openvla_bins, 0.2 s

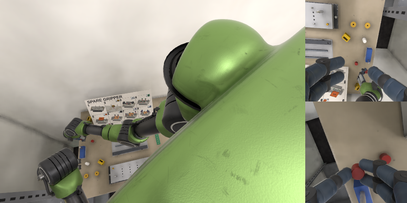R -485 253 906, -1 52 86, 100 -3 2, 8, tips 0 -13 145, 12 13 147, -12 11 147. L -356 282 579, -8 39 92, -98 15 -15, 32, tips 0 25 146, 12 -24 146, -12 -24 147. Base. Head -55 59. Camera 974, 0 -51 -86

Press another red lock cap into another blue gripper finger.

145 101 102 128 129 130 0 128 128 128 128 128 128 128 128 128 125 125 140 168 98 97 65 128 128 128 128 128 128 128 128 128 128 128 128 128 128
